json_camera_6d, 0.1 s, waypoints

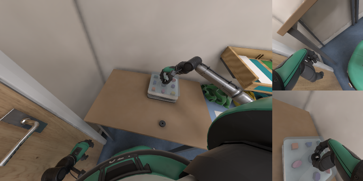R 200 -69 631, 1 61 79, -53 -67 53, 27, tips 15 25 124, 24 66 125, 6 69 126, -10 43 56, -22 41 51. L -303 392 585, -3 63 78, -21 76 -62, 40, tips 15 -19 125, 21 -74 125, 4 -74 125, -12 -75 122, -27 -77 109. Base. Camera 1352, 2 -63 -78
{"right": {"position": [0.200, -0.069, 0.631], "rotation": [-0.851, 0.420, -0.315, -0.525, -0.668, 0.528], "gripper": 0.027, "thumb": [0.015, 0.025, 0.124], "index": [0.024, 0.066, 0.125], "middle": [0.006, 0.069, 0.126], "ring": [-0.010, 0.043, 0.056], "little": [-0.022, 0.041, 0.051]}, "left": {"position": [-0.303, 0.392, 0.585], "rotation": [0.978, 0.177, -0.109, -0.206, 0.756, -0.622], "gripper": 0.040, "thumb": [0.015, -0.019, 0.125], "index": [0.021, -0.074, 0.125], "middle": [0.004, -0.074, 0.125], "ring": [-0.012, -0.075, 0.122], "little": [-0.027, -0.077, 0.109]}, "base": [0.000, 0.000, 0.000]}

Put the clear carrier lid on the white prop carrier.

{"right": {"position": [0.200, -0.067, 0.634], "rotation": [-0.851, 0.420, -0.315, -0.525, -0.668, 0.528], "gripper": 0.012, "thumb": [0.017, 0.052, 0.116], "index": [0.022, 0.055, 0.122], "middle": [0.006, 0.054, 0.120], "ring": [-0.010, 0.043, 0.055], "little": [-0.021, 0.040, 0.053]}, "left": {"position": [-0.303, 0.392, 0.585], "rotation": [0.981, 0.164, -0.104, -0.193, 0.759, -0.622], "gripper": 0.039, "thumb": [0.015, -0.019, 0.124], "index": [0.021, -0.075, 0.125], "middle": [0.004, -0.075, 0.125], "ring": [-0.012, -0.075, 0.122], "little": [-0.027, -0.077, 0.109]}, "base": [0.000, 0.000, 0.000]}
